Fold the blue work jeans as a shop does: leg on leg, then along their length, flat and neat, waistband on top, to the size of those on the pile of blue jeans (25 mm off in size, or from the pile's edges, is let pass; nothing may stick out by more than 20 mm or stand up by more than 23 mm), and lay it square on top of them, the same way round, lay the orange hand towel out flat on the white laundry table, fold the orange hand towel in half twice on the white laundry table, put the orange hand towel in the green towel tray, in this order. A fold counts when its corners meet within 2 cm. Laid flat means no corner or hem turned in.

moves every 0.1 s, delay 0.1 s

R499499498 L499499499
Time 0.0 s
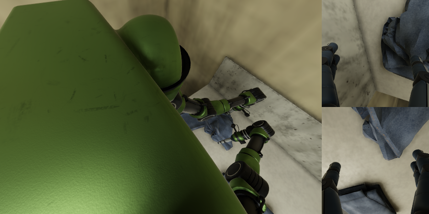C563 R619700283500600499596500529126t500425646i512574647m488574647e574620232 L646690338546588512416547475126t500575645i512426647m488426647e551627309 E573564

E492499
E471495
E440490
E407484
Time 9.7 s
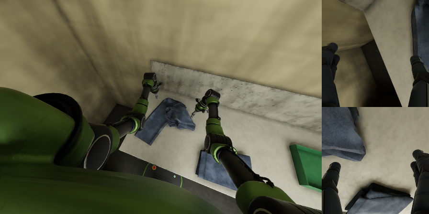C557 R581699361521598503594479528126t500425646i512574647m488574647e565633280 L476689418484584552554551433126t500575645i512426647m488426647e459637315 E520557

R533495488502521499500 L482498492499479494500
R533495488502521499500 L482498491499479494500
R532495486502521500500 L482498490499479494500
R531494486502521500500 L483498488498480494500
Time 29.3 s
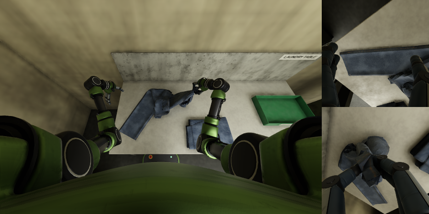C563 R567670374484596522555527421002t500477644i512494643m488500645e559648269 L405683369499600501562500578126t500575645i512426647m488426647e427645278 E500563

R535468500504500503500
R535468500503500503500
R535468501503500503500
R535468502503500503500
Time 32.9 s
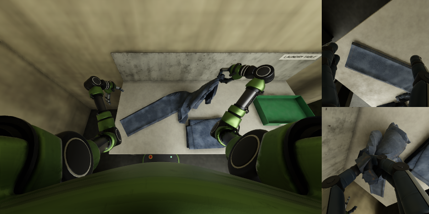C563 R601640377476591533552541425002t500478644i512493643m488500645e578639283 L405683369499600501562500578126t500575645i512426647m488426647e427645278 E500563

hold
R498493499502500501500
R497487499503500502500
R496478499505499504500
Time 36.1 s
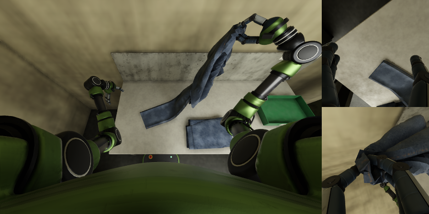C563 R585567380435537566527593474002t500478644i512493642m488501646e590628294 L405683369499600501562500578126t500575645i512426647m488426647e427645278 E500563

hold
hold
hold
hold
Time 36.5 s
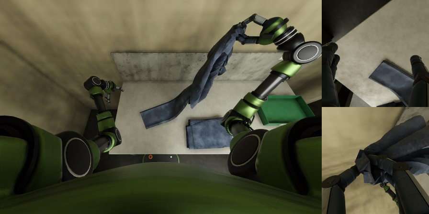C563 R585567380435537566527593474002t500478644i512493642m488501646e590628294 L405683369499600501562500578126t500575645i512426647m488426647e427645278 E500563

hold
hold
R499497498
hold
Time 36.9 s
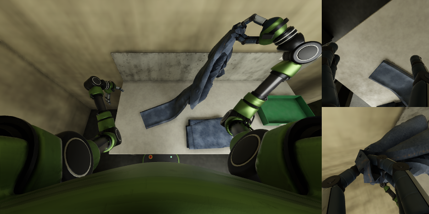C563 R585567380435537566527593474002t500478644i512493642m488501646e590628294 L405683369499600501562500578126t500575645i512426647m488426647e427645278 E500563

hold
hold
hold
hold
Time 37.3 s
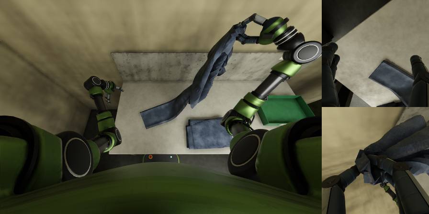C563 R585567380435537566527593474002t500478644i512493642m488501646e590628294 L405683369499600501562500578126t500575645i512426647m488426647e427645278 E500563

hold
hold
hold
hold
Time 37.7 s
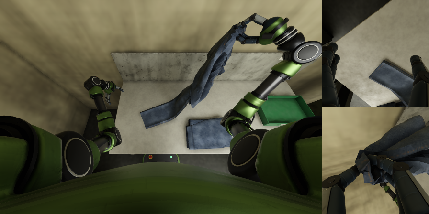C563 R585567380435537566527593474002t500478644i512493642m488501646e590628294 L405683369499600501562500578126t500575645i512426647m488426647e427645278 E500563

hold
hold
hold
hold
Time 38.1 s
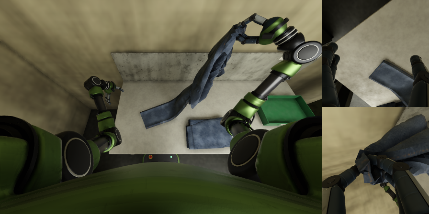C563 R585567380435537566527593474002t500478644i512493642m488501646e590628294 L405683369499600501562500578126t500575645i512426647m488426647e427645278 E500563

hold
hold
hold
hold
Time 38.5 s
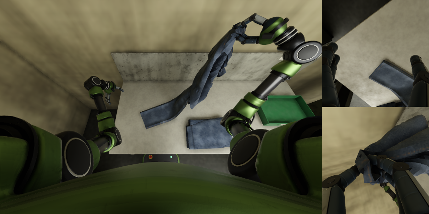C563 R585567380435537566527593474002t500478644i512493642m488501646e590628294 L405683369499600501562500578126t500575645i512426647m488426647e427645278 E500563

hold
hold
hold
hold
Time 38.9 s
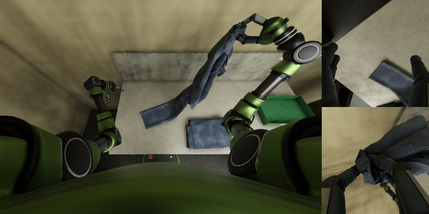C563 R585567380435537566527593474002t500478644i512493642m488501646e590628294 L405683369499600501562500578126t500575645i512426647m488426647e427645278 E500563

hold
hold
hold
hold
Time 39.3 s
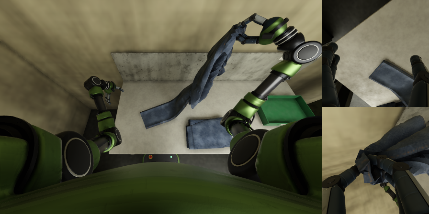C563 R585567380435537566527593474002t500478644i512493642m488501646e590628294 L405683369499600501562500578126t500575645i512426647m488426647e427645278 E500563

hold
hold
hold
hold
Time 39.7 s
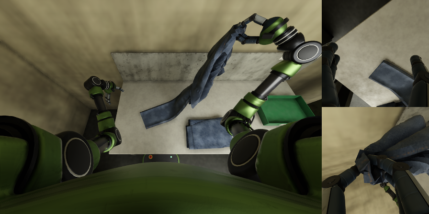C563 R585567380435537566527593474002t500478644i512493642m488501646e590628294 L405683369499600501562500578126t500575645i512426647m488426647e427645278 E500563

hold
hold
hold
hold
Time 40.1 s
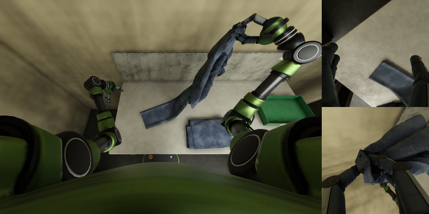C563 R585567380435537566527593474002t500478644i512493642m488501646e590628294 L405683369499600501562500578126t500575645i512426647m488426647e427645278 E500563

hold
hold
hold
hold
